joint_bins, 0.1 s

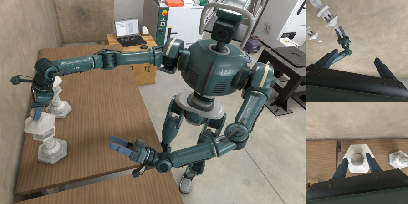R joints 83 54 -56 50 -123 85 25, 597 -589 1143, 35 -25 -90, -58 -81 0, 55. L joints 76 -5 -102 47 -121 -43 163, 582 -227 1160, 26 -90 36, 60 44 67, 110. Torso joints 481. Base. Camera 925 25 1770, -69 -24 -69, -41 91 10

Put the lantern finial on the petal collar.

133 126 128 125 127 132 126 162 128 128 128 128 128 128 128 255 128 128 128 128
